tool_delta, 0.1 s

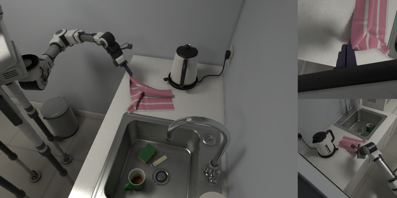R -112 769 893, 49 84 -22, 27 -38 -88, 1. Camera 1773, 0 74 67, 100 0 0

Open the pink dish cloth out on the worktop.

R476461494495500496499
